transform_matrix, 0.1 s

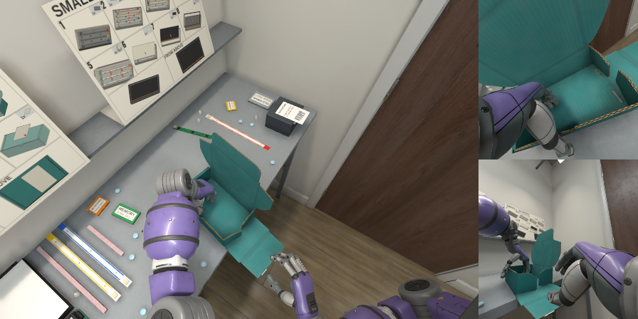R 380 52 916, 81 30 -50, 58 -50 64, 41, tips 15 19 124, 21 75 125, 4 75 125, -12 76 121. L 634 171 880, -14 25 -96, -50 82 29, 80, tips 15 1 124, 21 -94 125, 4 -94 125, -12 -95 121. Base. Camera 305 187 1620, 51 -23 -83, -40 -92 0
right matrix: 0.061 0.578 0.814 0.380 0.813 -0.501 0.295 0.052 0.579 0.644 -0.501 0.916; gripper: 0.041; thumb: 0.015 0.019 0.124; index: 0.021 0.075 0.125; middle: 0.004 0.075 0.125; ring: -0.012 0.076 0.121
left matrix: -0.853 -0.501 -0.145 0.634 -0.522 0.816 0.250 0.171 -0.008 0.289 -0.957 0.880; gripper: 0.080; thumb: 0.015 0.001 0.124; index: 0.021 -0.094 0.125; middle: 0.004 -0.094 0.125; ring: -0.012 -0.095 0.121
base: 0.000 0.000 0.000

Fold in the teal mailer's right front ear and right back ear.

right matrix: -0.097 0.564 0.820 0.359 0.911 -0.281 0.302 0.041 0.401 0.776 -0.487 0.893; gripper: 0.042; middle: 0.004 0.076 0.125
left matrix: -0.856 -0.489 -0.170 0.630 -0.517 0.809 0.280 0.174 0.001 0.327 -0.945 0.868; gripper: 0.081; index: 0.021 -0.096 0.125; middle: 0.005 -0.096 0.125
